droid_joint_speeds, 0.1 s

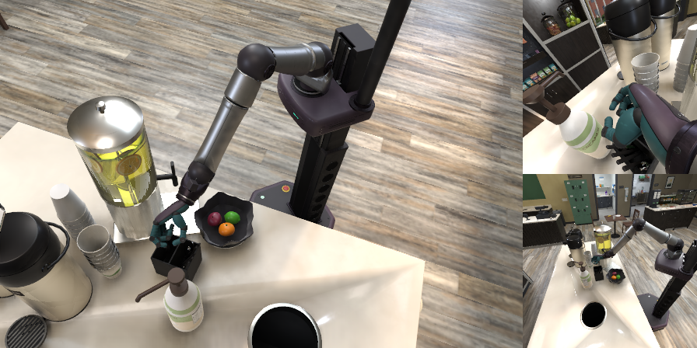R joints -24 63 -1 80 -21 -27 84, 697 353 243, 20 81 -56, 97 -26 -2, 5, tips 17 32 106, 18 62 108, 6 43 74, -10 40 66, -21 39 60. Torso joints 956. Camera 735 869 1282, -30 -51 -81, -90 43 7

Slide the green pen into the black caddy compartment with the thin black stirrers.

[-0.10, -0.22, -0.05, 0.29, 0.15, -0.07, -0.08, 0.69, -0.010, -0.062, 0.015, -0.011, 0.062, 0.013, 0.000, 0.000, 0.000, 0.000, 0.000, 0.000, 0.000, 0.000, 0.000, 0.000]
